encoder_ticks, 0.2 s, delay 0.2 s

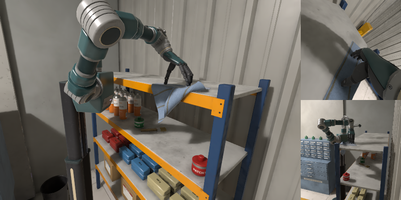R joints 141 35 -108 109 95 -92 86, 484 -89 1414, -1 -6 -100, 94 -35 1, 93, tips 15 -7 124, 21 101 126, 4 101 125, -13 100 121, -28 100 105. Torso joints 873. Camera 427 -751 1490, -9 97 -24, 99 10 3
3649,2444,823,3291,3128,1002,3029,93,15,-7,124,21,101,126,4,101,125,-13,100,121,-28,100,105,873

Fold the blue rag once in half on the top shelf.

3647,2440,818,3291,3132,995,3047,89,16,-5,124,22,99,126,5,100,126,-13,101,121,-28,100,105,873
